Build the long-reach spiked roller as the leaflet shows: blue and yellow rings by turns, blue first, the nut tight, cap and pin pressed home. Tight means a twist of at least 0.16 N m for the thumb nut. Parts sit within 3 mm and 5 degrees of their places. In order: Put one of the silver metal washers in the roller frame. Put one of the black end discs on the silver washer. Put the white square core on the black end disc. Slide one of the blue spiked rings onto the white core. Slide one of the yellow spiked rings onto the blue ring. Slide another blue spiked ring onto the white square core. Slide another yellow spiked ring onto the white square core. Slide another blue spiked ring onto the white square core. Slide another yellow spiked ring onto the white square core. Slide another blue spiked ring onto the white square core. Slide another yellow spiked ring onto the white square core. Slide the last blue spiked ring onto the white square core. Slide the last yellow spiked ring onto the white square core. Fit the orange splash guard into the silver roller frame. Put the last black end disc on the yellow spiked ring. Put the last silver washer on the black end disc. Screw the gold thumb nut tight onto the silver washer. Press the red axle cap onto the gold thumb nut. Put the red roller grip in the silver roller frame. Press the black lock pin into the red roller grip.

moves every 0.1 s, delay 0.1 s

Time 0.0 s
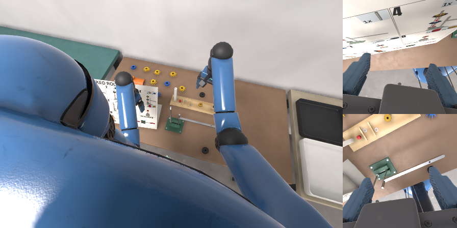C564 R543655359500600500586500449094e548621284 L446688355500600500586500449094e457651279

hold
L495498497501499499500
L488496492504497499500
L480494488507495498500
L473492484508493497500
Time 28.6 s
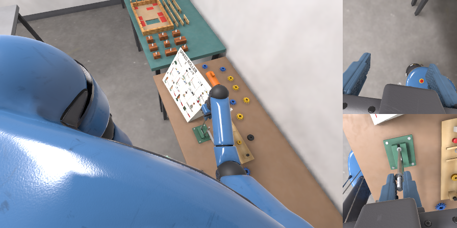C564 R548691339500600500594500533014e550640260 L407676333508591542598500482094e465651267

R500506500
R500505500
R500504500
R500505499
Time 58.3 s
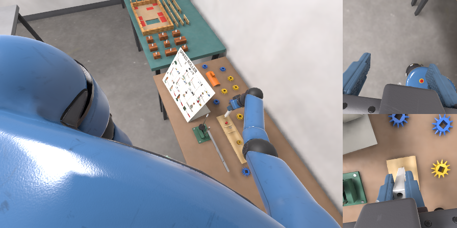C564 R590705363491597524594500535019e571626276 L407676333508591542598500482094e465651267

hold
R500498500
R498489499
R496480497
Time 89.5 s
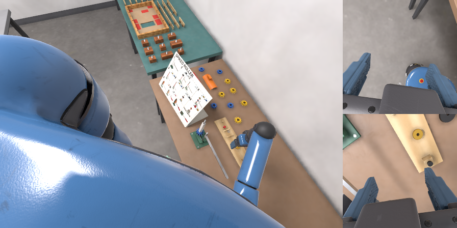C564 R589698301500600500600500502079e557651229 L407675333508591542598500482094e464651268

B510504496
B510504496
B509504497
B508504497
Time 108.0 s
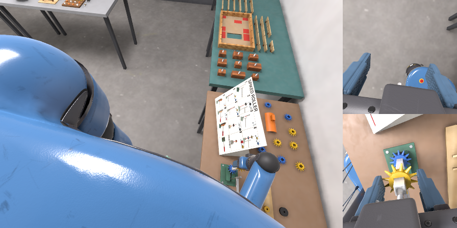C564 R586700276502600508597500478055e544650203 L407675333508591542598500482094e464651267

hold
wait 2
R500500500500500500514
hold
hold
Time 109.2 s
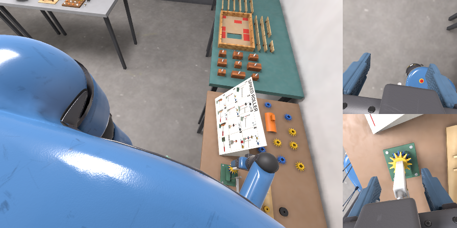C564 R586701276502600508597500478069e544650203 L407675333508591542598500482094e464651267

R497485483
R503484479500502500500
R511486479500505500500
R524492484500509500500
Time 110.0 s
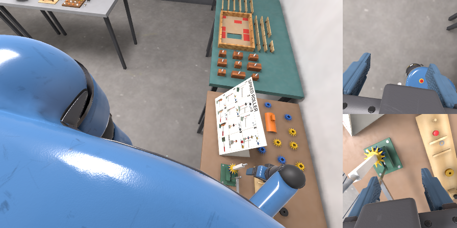C564 R604694263504600508590500456069e542651208 L407675333508591542598500482094e464651267

R542502495500514500500
R540504500500514500500
R539506506499514499500
R538509513499514499500
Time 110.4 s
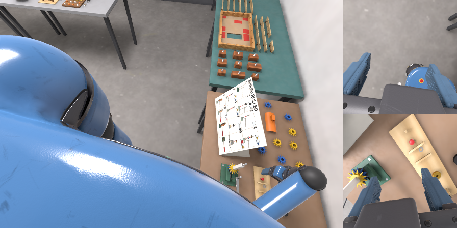C564 R622696264505600507578500438069e553652217 L407675333508591542598500482094e465651267

R537511518500514499500
R536511519500514500500
R535511519500515500500
R535511519500515499500
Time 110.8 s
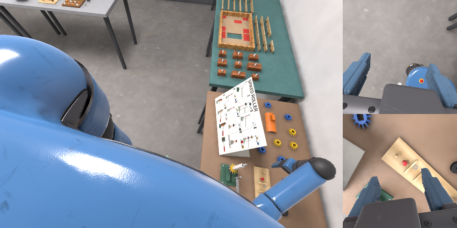C564 R638701272506600505562500422069e567650226 L407675333508591542598500482094e464651267

R534511519500514499500
R534511519500514499500
R534512520501514499500
R533516520501512500500
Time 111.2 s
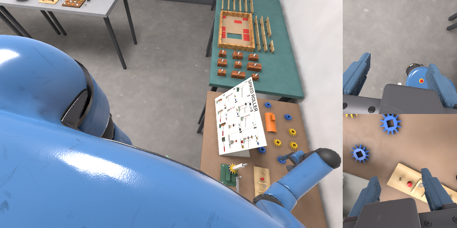C564 R654706280508600503543500410069e582644235 L407675333508591542598500482094e464651267

R531519520500510500500
R527519519500508499500
R523518516500507499500
R517515512501505499500
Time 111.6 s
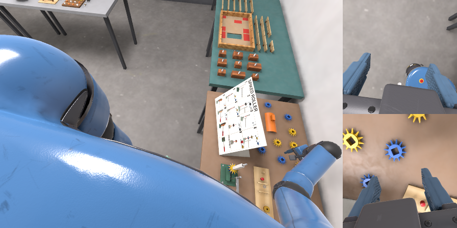C564 R666715288508600502531499405069e597633246 L407675333508591542598500482094e464651267

R512510509501503499500
R506505504500502500500
hold
hold
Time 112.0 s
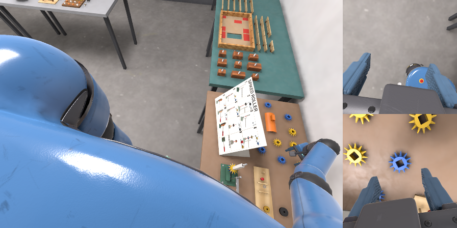C564 R669718291508600502527500404069e603627250 L407675333508591542598500482094e464651267

hold
R500502500 L500502500
R500508500e499509500 L500508500e500508500
R500515500e498519499 L500515500e500517500
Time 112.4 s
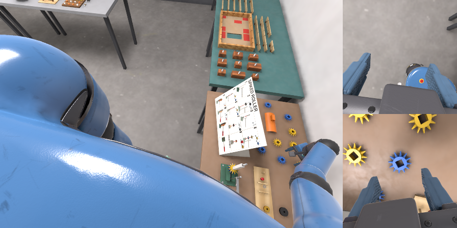C564 R669718291508600502527500404069e603627250 L407676333508591542598500482094e465651267

R500522500e500521500 L500521500e500521500
R501525501e504517502 L500525500e502521499
R500524500e502518502 L500525500e502521499
R500521500e500520500 L500522500e500520500
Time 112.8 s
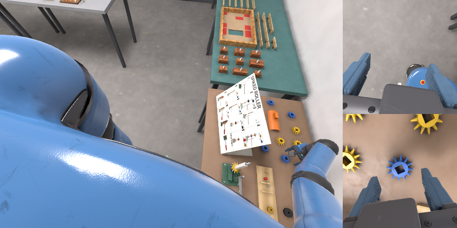C564 R669719291508600502527500404069e604626250 L407677333508591542598500482094e465651267

R500521500e500520500 L500520500e500520500
R500520500e499521499 L500519499e500520500
R500518500e497523498 L500518499e500521500
R500513500e495526497 L500514500e498520501
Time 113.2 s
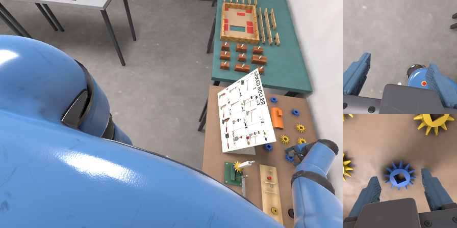C564 R669719291508600502527500404069e604627250 L407677333508591542598500482094e465651267

R500506500
R500501500
hold
hold
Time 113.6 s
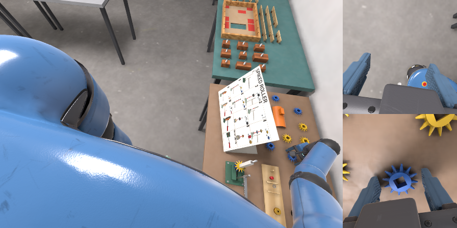C564 R669718291508600502528500404069e603627250 L407675333508591542598500482094e464651267

hold
R500500500500500500494
hold
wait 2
R500500500500500500494
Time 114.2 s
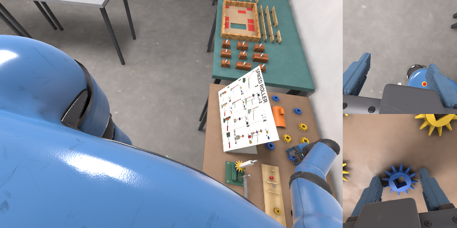C564 R669718291508600502527500404063e603627250 L407675333508591542598500482094e464651267

hold
R500500500500500500494
hold
hold
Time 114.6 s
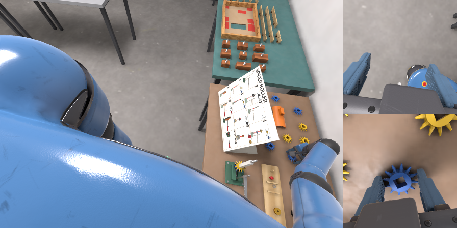C564 R669718291508600502528500404056e603627250 L407675333508591542598500482094e464651267

hold
R499498499500500500494 L500499500
R499493499e498496499 L500493500e500493500
R500485500e500485500 L500485500e500485500
R500478500e499481500 L500479500e500480500
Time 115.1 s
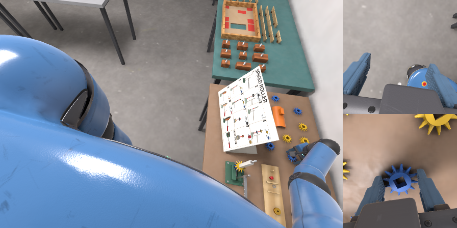C564 R669718291508600502528500404055e603627249 L407675333508591542598500482094e464650267

R500474500e497483498 L500475499e498480501
R500477500e498483498 L499477499e499481501
R500481500e500481500 L499481500e500481500
R500482500e500481500 L500482501e500481500
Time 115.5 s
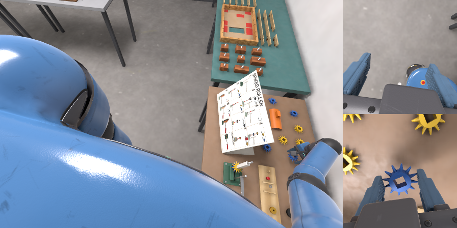C564 R669716291508600502528500404055e602628249 L407673333508591542598500482094e464650268

R500482500e499481500 L500482500e500481500
R500481500e499482499 L500481500e500481500
R500482500e500481500 L500483500e501481499
R500488499e503477502 L500488500e503481498
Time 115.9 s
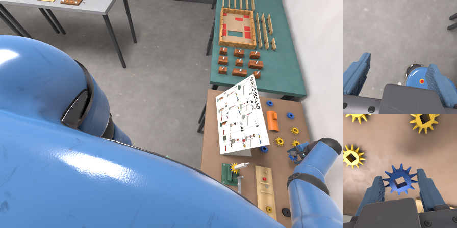C564 R669716291508600502528500404055e602627249 L407673333508591542598500482094e464650267

hold
hold
R500500501
hold
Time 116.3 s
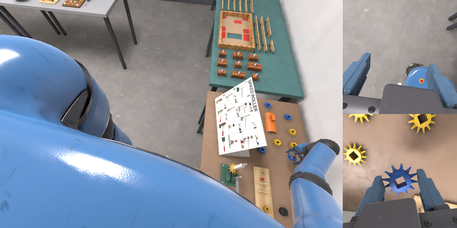C564 R669718291508600502527500404055e603628250 L407675333508591542598500482094e464651267

hold
R493491495500498499500
R486483490501495499500
R479478485501493500500
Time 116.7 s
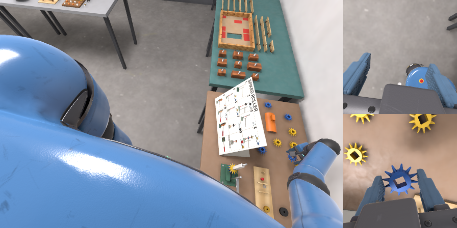C564 R667715289509600502530500405055e596634245 L407675333508591542598500482094e464651267

R475474483500492500500
R473472482499491500500
R473472482500491500500
R473474482500490500500
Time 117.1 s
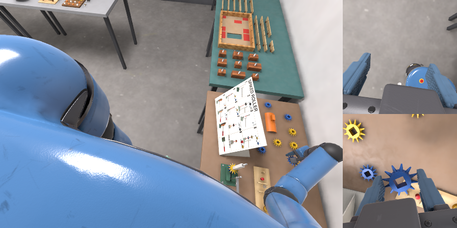C564 R657703283510599504542500409055e582644236 L407675333508591542598500482094e465651267

R473477484500489500500
R472481487500487499500
R471484489501486499500
R470486490501485499500
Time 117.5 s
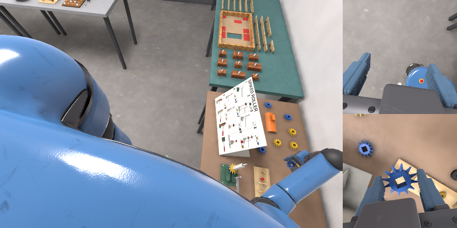C564 R645694276510599507557500418055e571649228 L407675333508591542598500482094e464651267

R470487491501485499500
R470488491501485500500
R471488490501485500500
R472487490501485499500
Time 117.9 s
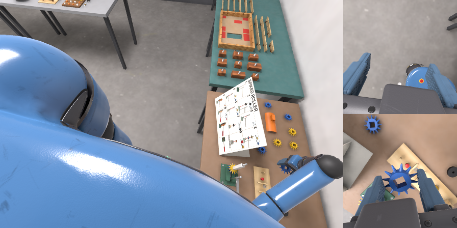C564 R632688272509599511575501433055e560651222 L407675333508591542598500482094e464651267

R471487491501486499500
R469488494501487499500
R468488497500489499500
R465489503500493500500
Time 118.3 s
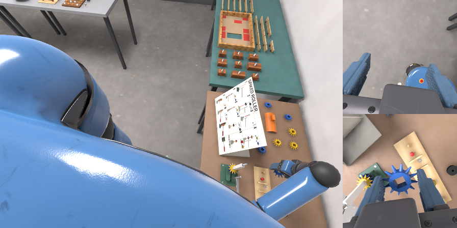C564 R618682268509598515587499450055e551652215 L407675333508591542598500482094e464651267

R462491509
R460493511
R460494512
R463496511
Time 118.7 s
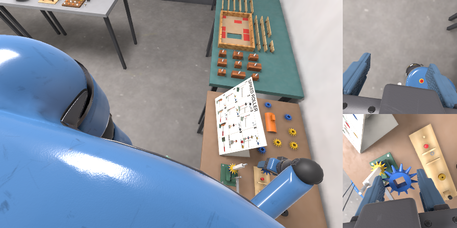C564 R601678272509598515589499454055e545651209 L407675333508591542598500482094e464651267

R466498509
R473499506
R481500504
R489503503
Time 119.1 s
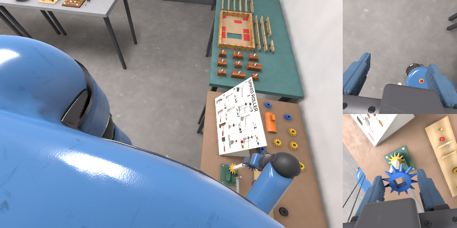C564 R588677275509598515589499454055e544650203 L407675333508591542598500482094e465651267

R497504502
R500505500
R500507500499500501500
R500510500497500501500
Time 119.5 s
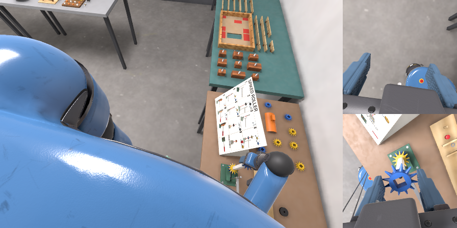C564 R586679276508599515589500454055e544650203 L407675333508591542598500482094e464651267

R501513500497500501500
R500516500497500502500
R500517500497500502500
R500514500497500501500
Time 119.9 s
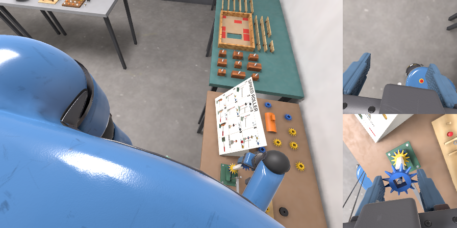C564 R586686276505599510589500454055e544651204 L407675333508591542598500482094e464651267

R500509500498500501500
R500505500
R500503500
hold
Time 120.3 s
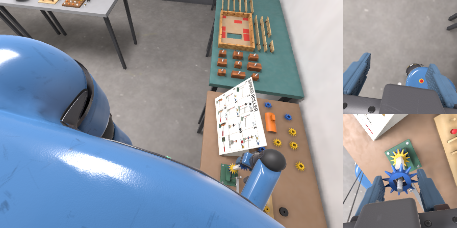C564 R586690276504600508589500454055e545651204 L407675333508591542598500482094e464651267

hold
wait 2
R499501499
R499502499
R500502500
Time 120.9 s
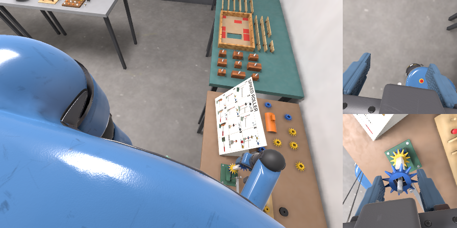C564 R586690276504600508589500454055e544651204 L407675333508591542598500482094e464651267

R500502500
hold
R500501500
R500502500
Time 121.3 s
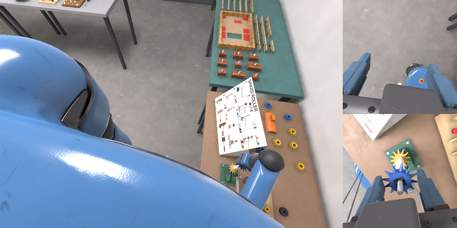C564 R586691276504600508589500454055e544651204 L407675333508591542598500482094e464651267

R500502500
R500503500
R500504500
R500505500
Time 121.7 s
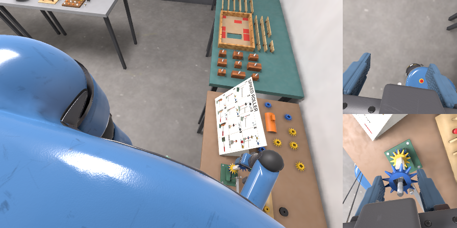C564 R586692276504600508589500454055e544650203 L407675333508591542598500482094e464651267

R500505500
R500505500
R500505500
R500506500
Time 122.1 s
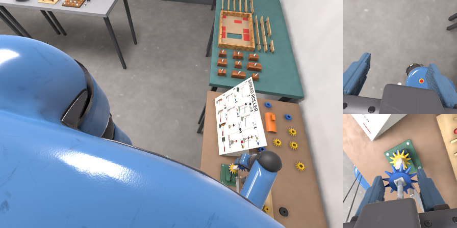C564 R586695276504600508589500454055e544650203 L407675333508591542598500482094e464651267

R500506500
R500505500
R500505500
R500505499
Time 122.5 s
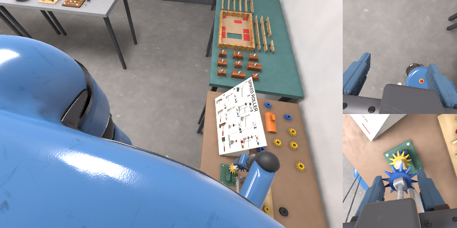C564 R586698276504600508589500454055e544650203 L407675333508591542598500482094e464651267

R500505500
R500505500
R500505500
R500503500
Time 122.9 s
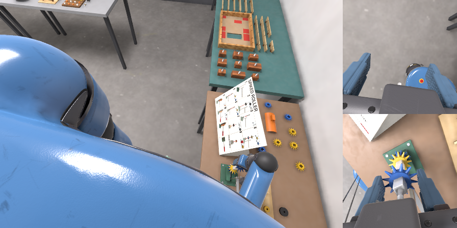C564 R586700276504600508589500454055e544650202 L407675333508591542598500482094e464651267

hold
hold
R500500500500500500514
hold
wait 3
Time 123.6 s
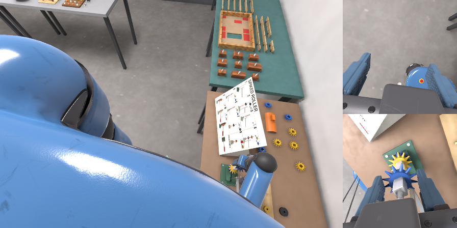C564 R586701276504600508589500454059e544650202 L407675333508591542598500482094e464651267

hold
hold
hold
R495492492
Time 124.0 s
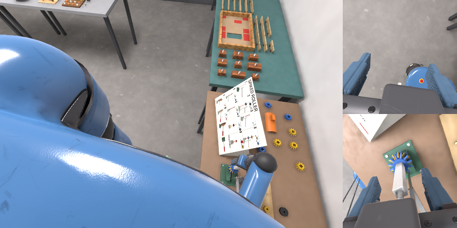C564 R586701276504600508589500454069e544650202 L407675333508591542598500482094e464651267

R493485484
R499483480500501500500
R509484480500502500500
R524490484499504500500
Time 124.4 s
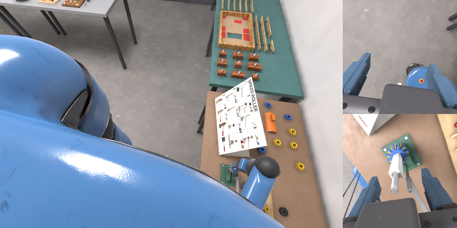C564 R585694269504600508588500453069e539649198 L407675333508591542598500482094e464651267

R538497489499505500500
R544500492500505500500
R546500493500505500500
R546500493499505500500
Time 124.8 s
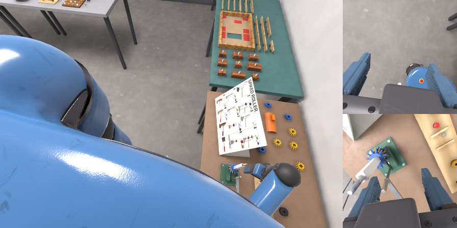C564 R601693264504600508585501447069e542651208 L407675333508591542598500482094e464651267

R544499494499505499500
R542499501500505499500
R541500511500505499500
R539501521500506499500
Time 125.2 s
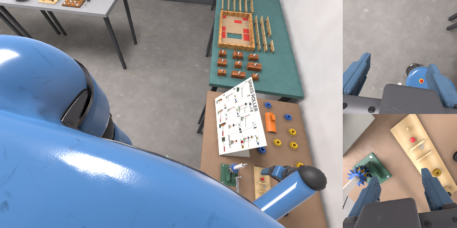C564 R620693264505600507580500441069e554652218 L407675333508591542598500482094e464651267

R537502527500506500500
R536502529499505500500 L500500500
R536501528500505499500
R535500528500505499500
